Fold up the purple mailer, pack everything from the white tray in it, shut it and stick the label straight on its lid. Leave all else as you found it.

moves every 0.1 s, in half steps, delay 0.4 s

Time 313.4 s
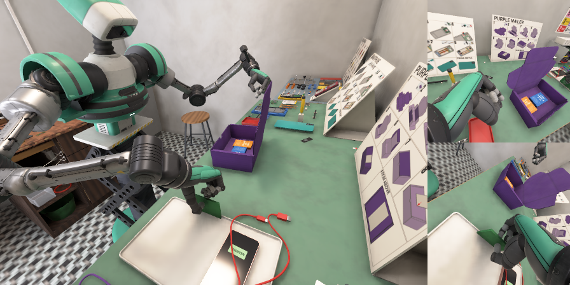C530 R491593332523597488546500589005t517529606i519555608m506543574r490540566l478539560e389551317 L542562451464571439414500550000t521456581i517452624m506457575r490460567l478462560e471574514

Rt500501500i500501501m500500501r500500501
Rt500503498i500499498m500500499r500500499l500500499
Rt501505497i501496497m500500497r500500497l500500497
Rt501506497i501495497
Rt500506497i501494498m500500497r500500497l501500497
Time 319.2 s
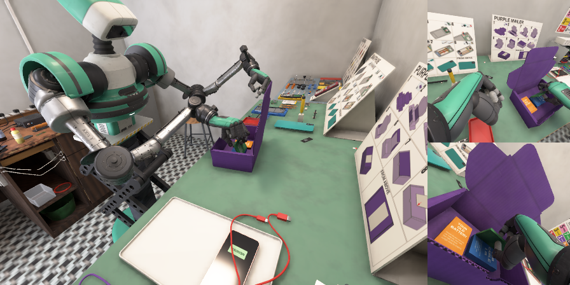C530 R518589393534585460583453470000t518535606i519551607m507545563r490543556l478542551e427576355 L542562451464571439414500550000t521456581i517452624m506457575r490460567l478462560e471574514

Rt500496500i499504500
Rt500498500i499507500m500499504r500500503l500500502
Ri499506500m500500506r500498506l501498505
Rt500496500i499509500m500500506r500496505l501497504
Rt500498500m499500506r500498505l500498504
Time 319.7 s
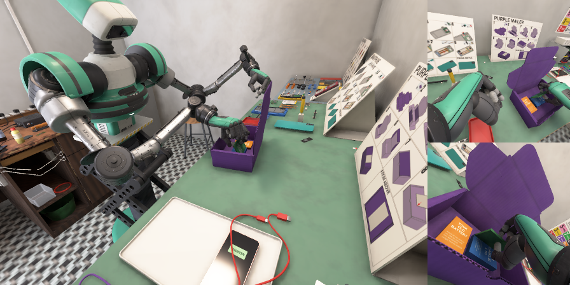C530 R518589393534585460583453470003t518531606i519554608m507545563r490543556l478542551e427576355 L542562451464571439414500550000t521456581i517452624m506457575r490460567l478462560e471574514

Rm499499505r500501503l500500503
Rt500499500i500503500r500501503
Rt499494500i499506500r500500502l501500502
hold
Rr500499501
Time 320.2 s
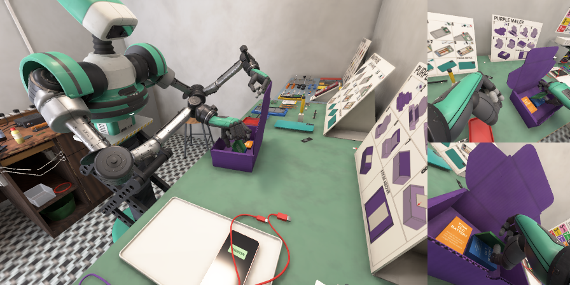C530 R518589393534585460583453470013t518527607i518565608m506544572r490540563l478539557e427576355 L542562451464571439414500550000t521456581i517452624m506457575r490460567l478462560e471574514

Ri500502500
Rt499494501i499506500
hold
Rt499496500
hold
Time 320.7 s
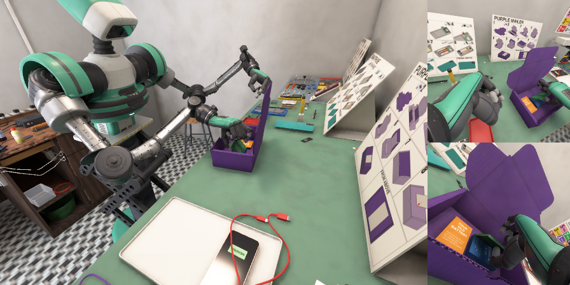C530 R518589393534585460583453470021t517521607i517572608m506543574r490540566l479539559e427576355 L542562451464571439414500550000t521456581i517452624m506457575r490460567l478462560e471574514

hold
R500502500
R498508500505500511500
R496518501507500521500e507496505
R494520501510500528500e511494508
R494520501512500530500
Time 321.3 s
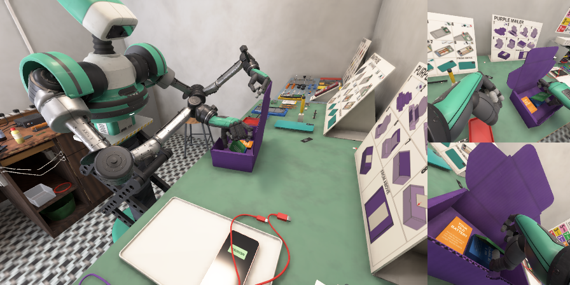C530 R518589393534585460583453470029t516516607i516577608m506543574r490540566l479539559e427576355 L542562451464571439414500550000t521456581i517452624m506457575r490460567l478462560e471574514

R494518503512500532500
R492516503510500530500t499497503i499503503
R494508503509500523500t499497504i499504504
R496500501506500515500t500497503
R500494502505500511500t500496506i500504507
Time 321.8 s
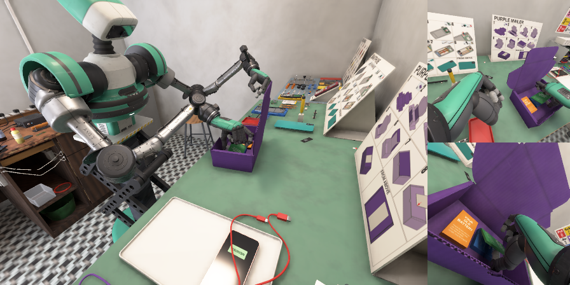C530 R517593394519592466590470467029t516516607i516577608m506543574r490540566l479539559e429575357 L542562451465571439414500550000t521456581i517452624m506457575r490460567l478462560e471574514

R498494502503500510500t500497504i500502504
R499492504505500511500t500495508i500505509
R499492504505500511500t500497505i500502503
R500494502505500511500t500496507i500503507
R498496500503500510500t500496505i500504505
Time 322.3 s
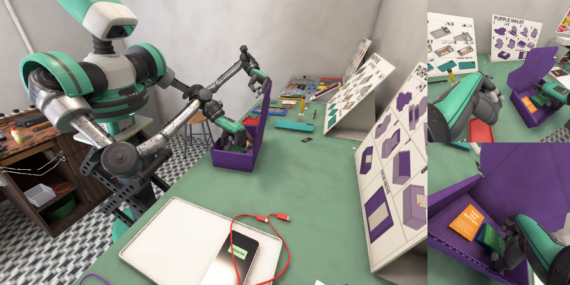C530 R515595394501596472593489466036t515512612i515583614m506543574r490540566l479539559e431575359 L542562451465571439414500550000t521456581i517452624m506457575r490460567l478462560e471574514

R498496500t499496504i500504504
Rt501498502
Rt501499501
hold
hold
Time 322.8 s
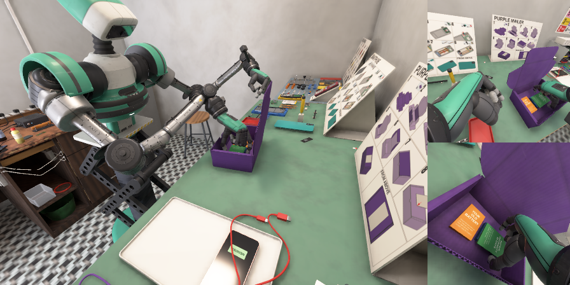C530 R514594395492597476594499466047t515504623i515590625m506543574r490540566l479539559e434573361 L542562451465571439414500550000t521456581i517452624m506457575r490460567l478462560e471574514

R498470498502502500500
R493440489504502499500e513472478
R478416465513504494500e501466448
R463416432521508493500e475480430
R455436401521510493500
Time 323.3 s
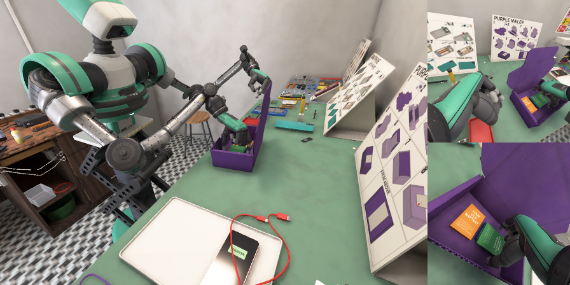C530 R514593395491597476594500466050t515502625i515591626m506543574r490540566l479539559e434573362 L542562451464571439414500550000t521456581i517452624m506457575r490460567l478462560e471574514

R455464381515508494500
R457488371510508497500
R461494370508506497500t499495500i500505500
R471500369506506497500
R481504368506506497500
